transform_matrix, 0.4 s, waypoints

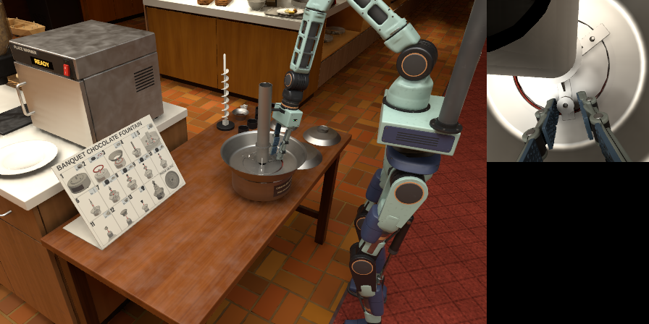R 440 58 139, 14 17 -97, 77 -64 0, 31. Base. Camera 151 1313 923, 27 -80 -54, -95 -33 1
matrix: 0.622 0.770 0.145 0.440 0.751 -0.638 0.169 0.058 0.223 0.003 -0.975 0.139; gripper: 0.031
base: 0.000 0.000 0.000

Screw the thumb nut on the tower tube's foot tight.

matrix: 0.160 0.986 0.038 0.443 0.962 -0.165 0.219 0.057 0.222 0.001 -0.975 0.139
